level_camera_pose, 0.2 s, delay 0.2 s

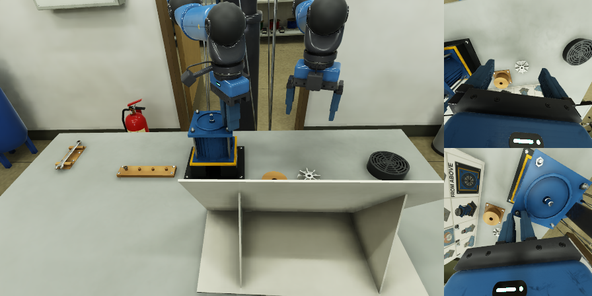R -1 352 534, 0 100 0, -48 0 88, 15. L 202 356 573, 0 100 0, 92 0 -38, 94. Camera 525, -4 63 78, 100 6 0
R500588384500600500452500588015 L550589393500600500592500462094

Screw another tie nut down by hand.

R500589384500600500443500582015
